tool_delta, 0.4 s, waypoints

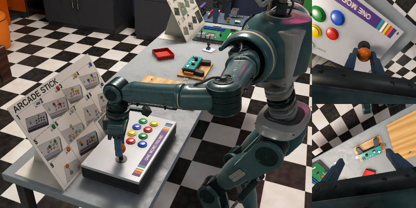R 308 482 1547, 0 100 0, -59 0 -81, 110. L -105 677 829, 0 100 0, -7 0 -100, 33. Base. Camera 1629, 1 53 85, 100 -1 0

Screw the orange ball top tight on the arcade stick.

R500500500 L501500500500501519468 B500500500
